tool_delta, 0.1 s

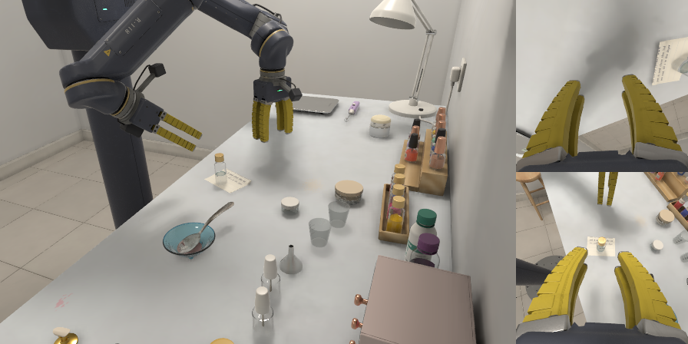R -171 328 800, 58 65 49, 65 0 -76, 49. L 30 398 973, 0 100 0, -76 0 -65, 67. Camera 481, -1 47 88, 100 3 0

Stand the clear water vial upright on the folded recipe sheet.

R501500497501500500499 L500500500500500500499
